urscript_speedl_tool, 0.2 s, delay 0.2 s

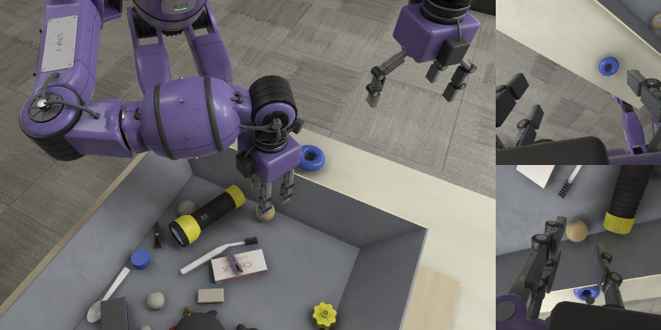R 40 665 445, 0 100 0, -58 0 82, 46. L 289 477 530, 0 100 0, -96 0 -30, 128. Camera 756, 0 79 61, 100 -1 0

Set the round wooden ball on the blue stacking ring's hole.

speedl(in_tool([-0.001, 0.006, 0.108, 0.00, 0.00, 0.00]), a=5) # right
rq_move(163) # right
speedl(in_tool([0.000, 0.000, 0.000, 0.00, 0.00, 0.00]), a=5) # left
rq_move(0) # left
